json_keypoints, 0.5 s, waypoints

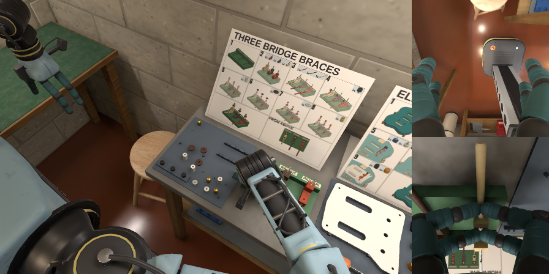R 466 -307 876, 39 0 -92, 0 100 0, 0, tips 19 -6 109, 19 7 109, -19 6 108, -19 -6 108. L 318 250 1047, 0 0 -100, 0 -100 0, 112, tips 19 66 131, 19 -66 131, -19 -66 131, -19 66 131. Base. Camera 93 -344 1553, 51 29 -81, 52 -86 2
{"right": {"points": [418.2, -307.2, 986.7, 465.6, -317.1, 876.5, 465.6, -297.1, 876.5], "thumb": [18.6, -6.4, 109.2], "index": [18.6, 7.4, 109.5], "middle": [-18.6, 6.0, 108.3], "ring": [-18.6, -6.1, 108.3]}, "left": {"points": [318.5, 249.8, 1167.1, 318.3, 183.8, 1047.1, 318.2, 315.5, 1047.1], "thumb": [18.6, 66.1, 131.0], "index": [18.6, -66.1, 131.0], "middle": [-18.6, -66.1, 131.0], "ring": [-18.6, 66.1, 131.0]}, "base": [0.0, 0.0, 0.000]}

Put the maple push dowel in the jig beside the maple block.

{"right": {"points": [431.2, -307.1, 986.9, 478.8, -317.1, 876.7, 478.7, -297.0, 876.7], "thumb": [18.6, -3.4, 106.9], "index": [18.6, 2.4, 105.4], "middle": [-18.6, 3.4, 106.5], "ring": [-18.6, -3.4, 106.5]}, "left": {"points": [318.5, 249.7, 1167.1, 318.4, 183.7, 1047.2, 318.4, 315.4, 1047.1]}, "base": [0.0, -0.1, 0.000]}
